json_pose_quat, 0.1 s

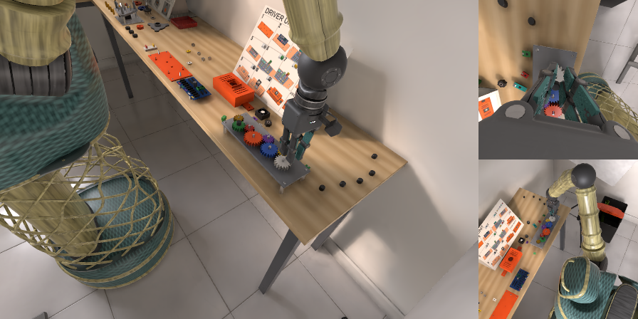R 507 -543 129, 0 0 -100, -99 13 0, 15. Base. Camera 128 -789 568, 42 50 -75, 81 -58 7
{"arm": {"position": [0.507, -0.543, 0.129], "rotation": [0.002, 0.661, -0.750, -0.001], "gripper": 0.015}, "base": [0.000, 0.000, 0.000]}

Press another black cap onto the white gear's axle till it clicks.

{"arm": {"position": [0.508, -0.542, 0.113], "gripper": 0.000}}
